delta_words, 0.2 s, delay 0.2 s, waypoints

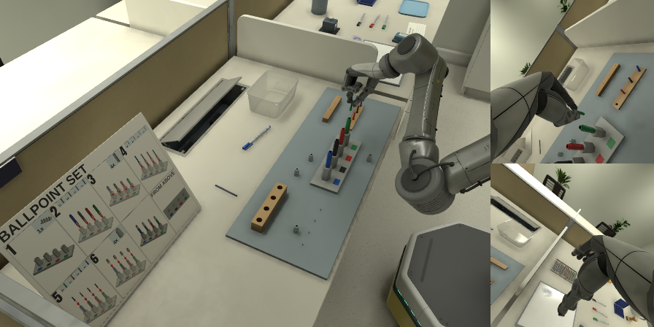R 478 447 1379, 0 100 0, -89 0 46, 104, tips 9 -10 133, 25 112 135, 7 113 135, -11 113 131. L 316 703 1008, -21 97 -8, 67 9 -74, 0, tips 17 -42 134, 18 -59 135, 7 -47 73, -11 -45 66. Base. Camera 865, 0 69 73, 100 -1 0

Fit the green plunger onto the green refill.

R away 1 tipaway 0 L left 12 up 8 near 28 tipright 1t501496498i501504499m500500500r500500500 B500500500
